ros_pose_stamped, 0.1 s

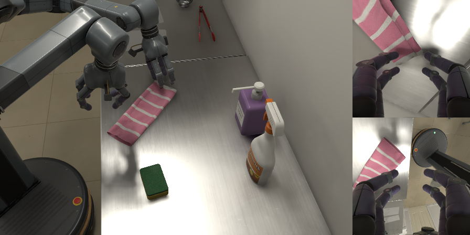R 441 277 1069, -31 -1 -95, -60 -77 21, 60, tips 22 -40 176, 22 40 176, -22 39 176, -22 -39 176. L 445 569 944, 28 -3 -96, -82 52 -26, 60, tips 22 40 176, 22 -39 176, -22 -40 176, -22 39 176. Camera 1036 -144 1791, -39 52 -76, 80 59 0
right_pose: {position: {x: 0.4410, y: 0.2773, z: 1.0689}, orientation: {x: 0.930, y: -0.332, z: -0.147, w: 0.058}}
right_gripper: {position: 0.0602}
right_thumb: {thumb_x: 0.0221, thumb_y: -0.0397, thumb_z: 0.1758}
right_index: {index_x: 0.0221, index_y: 0.0398, index_z: 0.1759}
right_middle: {middle_x: -0.0221, middle_y: 0.0394, middle_z: 0.1760}
right_ring: {ring_x: -0.0221, ring_y: -0.0392, ring_z: 0.1758}
left_pose: {position: {x: 0.4445, y: 0.5695, z: 0.9441}, orientation: {x: -0.485, y: 0.863, z: -0.084, w: 0.115}}
left_gripper: {position: 0.0599}
left_thumb: {thumb_x: 0.0223, thumb_y: 0.0397, thumb_z: 0.1762}
left_index: {index_x: 0.0221, index_y: -0.0394, index_z: 0.1759}
left_middle: {middle_x: -0.0221, middle_y: -0.0398, middle_z: 0.1759}
left_ring: {ring_x: -0.0221, ring_y: 0.0388, ring_z: 0.1761}

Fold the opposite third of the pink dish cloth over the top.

right_pose: {position: {x: 0.4410, y: 0.2771, z: 1.0687}, orientation: {x: 0.930, y: -0.332, z: -0.147, w: 0.058}}
right_gripper: {position: 0.0600}
right_thumb: {thumb_x: 0.0221, thumb_y: -0.0395, thumb_z: 0.1756}
right_index: {index_x: 0.0221, index_y: 0.0394, index_z: 0.1761}
right_middle: {middle_x: -0.0221, middle_y: 0.0397, middle_z: 0.1758}
right_ring: {ring_x: -0.0221, ring_y: -0.0393, ring_z: 0.1757}
left_pose: {position: {x: 0.4419, y: 0.5702, z: 0.9497}, orientation: {x: -0.485, y: 0.863, z: -0.084, w: 0.115}}
left_gripper: {position: 0.0600}
left_thumb: {thumb_x: 0.0223, thumb_y: 0.0402, thumb_z: 0.1761}
left_index: {index_x: 0.0221, index_y: -0.0404, index_z: 0.1762}
left_middle: {middle_x: -0.0221, middle_y: -0.0399, middle_z: 0.1758}
left_ring: {ring_x: -0.0221, ring_y: 0.0392, ring_z: 0.1762}
